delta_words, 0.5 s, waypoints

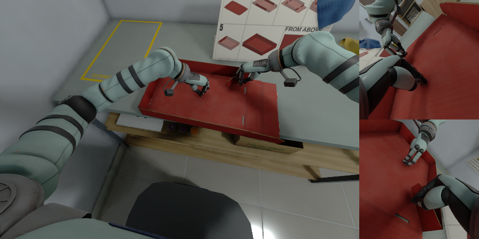R 214 417 367, -13 99 5, -91 -14 40, 0, tips 10 41 102, 17 37 103, 3 42 106. L 61 441 339, 18 98 2, -98 18 -6, 0, tips 10 -41 102, 16 -36 103, 4 -43 105. Base. Head 12 48. Camera 1235, -5 89 46, 100 5 0

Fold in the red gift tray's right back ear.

R left 21 down 1 away 34 tipaway 0 open 1t505514493i499491495m501492496 L left 1 down 7 near 1 tipaway 0t505487494i500508496m501508497 B500500500 E499500
